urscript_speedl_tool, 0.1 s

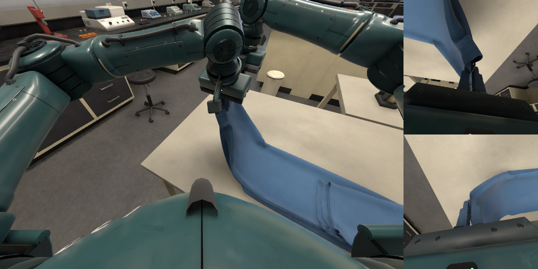R 115 240 430, -6 100 0, 86 5 -50, 5. L 70 244 337, 18 91 37, -87 -4 50, 8. Base. Head 0 48. Camera 452, 0 74 67, 100 0 0

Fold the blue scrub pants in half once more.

speedl(in_tool([0.000, 0.000, 0.000, 0.00, 0.00, 0.00]), a=5) # right
rq_move(238) # right
speedl(in_tool([0.000, 0.000, 0.000, 0.00, 0.00, 0.00]), a=5) # left
rq_move(245) # left
set_base([0.011, -0.037, 0.00])
set_head([0.00, 0.00])
